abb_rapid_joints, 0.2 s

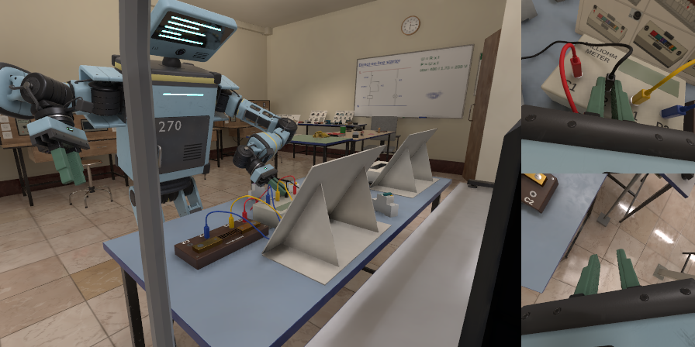R joints 85 96 -69 127 74 -63 -9, 411 -453 244, 50 0 -86, 61 -71 36, 26. L joints 76 36 -100 119 1 -94 106, 480 172 82, 80 21 -56, 26 -97 0, 11. Torso joints 480. Base. Camera 1098 -587 390, -68 70 -24, 72 69 -1
T_ROB_R: MoveAbsJ [84.5,96.5,-69.1,127.4,74.1,-62.7,-9.1], vmax, fine, tool0;
T_ROB_R: g_MoveTo 25.9;
T_ROB_L: MoveAbsJ [76.4,36.4,-99.8,118.7,1.0,-94.2,106.5], vmax, fine, tool0;
T_ROB_L: g_MoveTo 10.9;
Set_torso [479.6];
Set_base [0.0,0.0,0.0];

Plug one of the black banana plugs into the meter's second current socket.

T_ROB_R: MoveAbsJ [84.7,96.3,-68.9,127.3,74.2,-63.0,-9.2], vmax, fine, tool0;
T_ROB_L: MoveAbsJ [76.3,36.2,-99.7,118.0,1.9,-93.5,106.3], vmax, fine, tool0;
T_ROB_L: g_MoveTo 0.0;
Set_base [0.0,0.1,0.0];
